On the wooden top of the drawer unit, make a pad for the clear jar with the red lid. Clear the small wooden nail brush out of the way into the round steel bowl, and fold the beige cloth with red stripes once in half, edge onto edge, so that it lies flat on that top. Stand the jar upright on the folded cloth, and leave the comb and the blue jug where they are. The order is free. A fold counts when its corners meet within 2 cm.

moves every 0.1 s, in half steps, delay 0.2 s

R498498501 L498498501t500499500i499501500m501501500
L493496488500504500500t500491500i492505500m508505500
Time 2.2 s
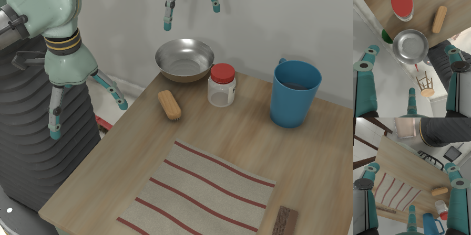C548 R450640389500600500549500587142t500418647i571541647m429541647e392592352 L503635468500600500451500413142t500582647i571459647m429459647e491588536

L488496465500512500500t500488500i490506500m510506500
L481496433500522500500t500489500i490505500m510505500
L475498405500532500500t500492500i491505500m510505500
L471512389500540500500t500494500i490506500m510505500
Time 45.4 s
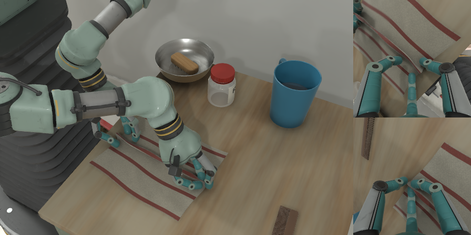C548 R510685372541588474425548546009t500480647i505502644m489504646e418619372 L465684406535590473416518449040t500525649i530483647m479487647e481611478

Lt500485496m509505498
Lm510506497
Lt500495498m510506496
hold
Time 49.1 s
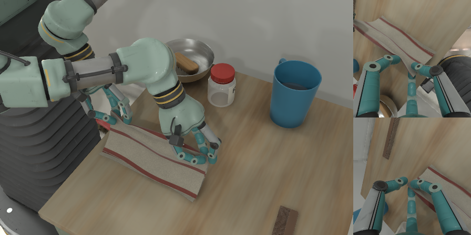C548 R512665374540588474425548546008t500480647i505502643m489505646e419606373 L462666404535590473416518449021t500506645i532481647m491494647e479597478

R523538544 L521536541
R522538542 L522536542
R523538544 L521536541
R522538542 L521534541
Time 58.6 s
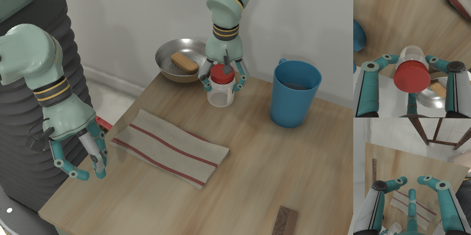C548 R459649357532588464440548564026t500479647i519511647m482511646e378591346 L527673441500600500413500451065t500540646i535480646m464480646e490601501

L463428468500508500500
L435438442500510500500
L413462421500512500500
L402486409500512500500
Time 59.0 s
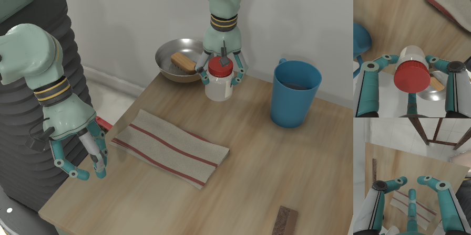C548 R459649357532588464440548564026t500479647i519511647m482511646e378591346 L524664438500600500411500455065t500540646i535480646m464480646e489596500

L398500405498510501500
L399500404498510501500
L399502407498510501500
L404504413500510500500
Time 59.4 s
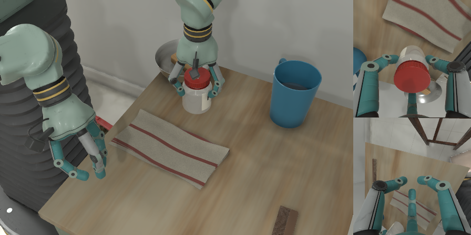C548 R459649357532588464440548564026t500479647i519511647m482511646e378591346 L508661422500600500408500461065t500540646i535480646m464480646e485593490

L413512421500510500500
L432524439500508500500
L453538459
L476546481
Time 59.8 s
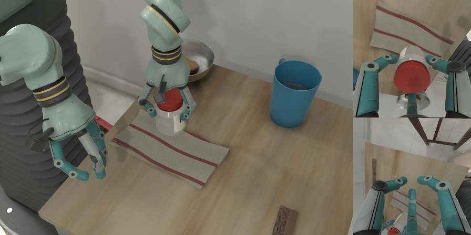C548 R459649357532588464440548564026t500479647i519511647m482511646e378591346 L492662407500600501406500466065t500540646i535480646m464480646e478594477

L488546495
L496534502
L497518504
hold
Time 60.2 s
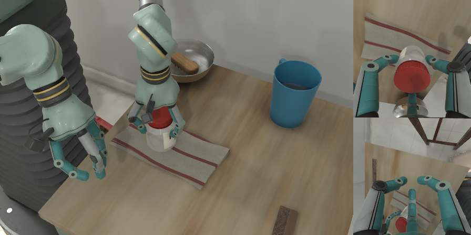C548 R459649357532588464440548564026t500479647i519511647m482511646e378591346 L488671402500600501405500468065t500540646i535480646m464480646e475600471

hold
hold
Li482508495
hold
hold
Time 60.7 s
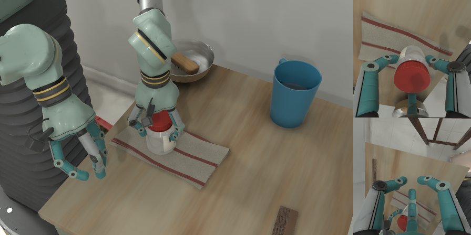C548 R459649357532588464440548564026t500479647i519511647m482511646e378591346 L488672402500600500405500468065t500540646i535480646m464480646e475601471

L501496506
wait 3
Lt500490498i486506497m513507497
Lt500497499i495502499m505503499
Lt500501500i501500500m499500500
L497498504t500502500i502499500m498499500
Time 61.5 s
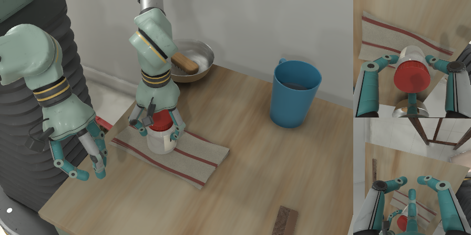C548 R459649357532588464440548564026t500479647i519511647m482511646e378591346 L488672402500600500405500468066t500540646i535480646m464480647e476601471

Lt500503500i503499500m498498500
Lt500504500i503498500m497498500
Lt500510500i508495500m492495500
Lm494496500
hold
Lt500502500
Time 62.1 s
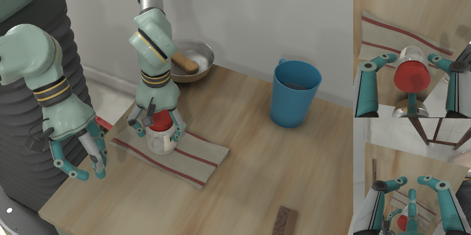C548 R459649357532588464440548564026t500479647i519511647m482511646e378591346 L488672402500600500405500468084t500550647i543475646m456475647e475601471

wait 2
L500478504t500508500i507496500m493496500
L498456505t500511500i510494500m490494500
L497424506i509495500e496466502
L492404511
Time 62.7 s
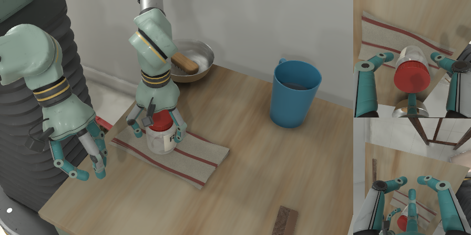C548 R459649357532588464440548564026t500479647i519511647m482511646e378591346 L488671402500600500405500468095t500556647i548472647m452473647e475599471

L484392525
L474392541
L459402560
L453412570
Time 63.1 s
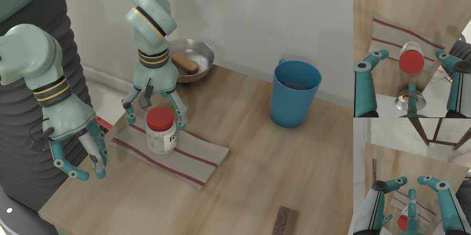C548 R459649357532588464440548564026t500479647i519511647m482511646e378591346 L487655404500600500405500468110t500563647i554468647m446469647e476589476

L451424574
L454434567
L465448553
L474464536
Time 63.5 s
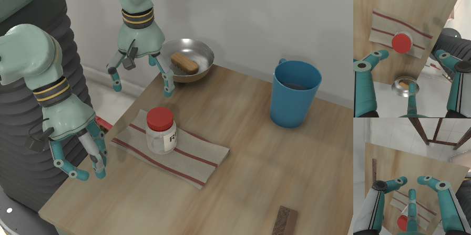C548 R459649357532588464440548564026t500479647i519511647m482511646e378591346 L480642414501600500405501468110t500563647i554468646m446469647e479580485

L486480521
hold
hold
hold
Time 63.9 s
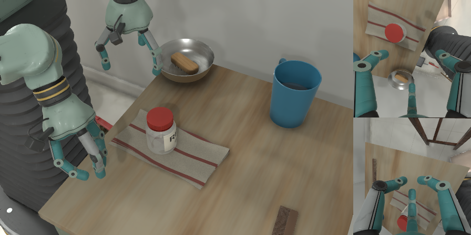C548 R459649357532588464440548564026t500479647i519511647m482511646e378591346 L475635421500600500405500468110t500563647i554468646m446469647e480574491

hold
hold
hold
hold
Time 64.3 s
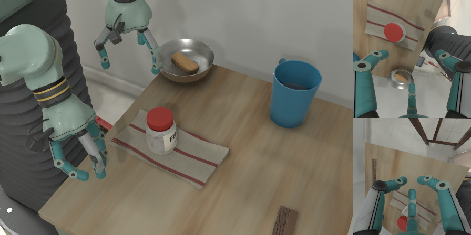C548 R459649357532588464440548564026t500479647i519511647m482511646e378591346 L475635421500600500405500468110t500563647i554468646m446469647e480574491

hold
hold
hold
hold
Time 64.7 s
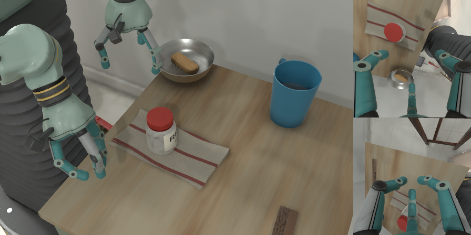C548 R459649357532588464440548564026t500479647i519511647m482511646e378591346 L475635421500600500405500468110t500563647i554468646m446469647e480574491

hold
hold
hold
hold
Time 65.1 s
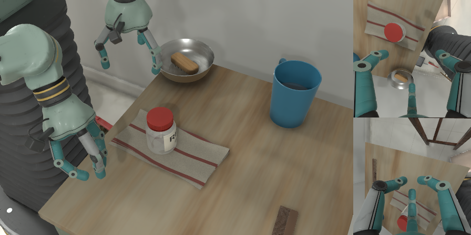C548 R459649357532588464440548564026t500479647i519511647m482511646e378591346 L475635421500600500405500468110t500563647i554468646m446469647e480574491

done
